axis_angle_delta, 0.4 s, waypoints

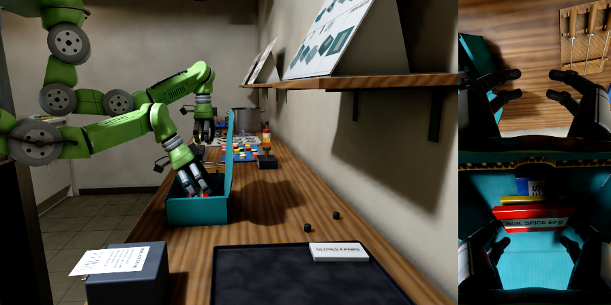R 475 88 66, 50 2 -86, -4 100 0, 106, tips 18 -61 146, 18 61 146, -18 53 147, -18 -54 147. L 467 352 155, 0 0 -100, 16 99 0, 39, tips 19 28 130, 18 -28 131, -18 -28 131, -18 27 131. Base. Camera 554 -778 361, 0 98 -21, 100 -1 -3

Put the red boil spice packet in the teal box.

right position: -0.2 -0.1 -1.6; rotation: -0.64 0.77 0.00 0.1; gripper: 10.9; thumb: 0.0 -0.1 0.0; index: 0.0 0.1 0.0; middle: 0.0 -0.1 0.0; ring: 0.0 0.1 0.0
left position: 0.0 0.0 0.0; gripper: 4.0; thumb: 0.0 0.0 0.0; index: 0.0 0.0 0.0; middle: 0.0 0.0 0.0; ring: 0.0 0.0 0.0
base: 0.0 0.0 0.0
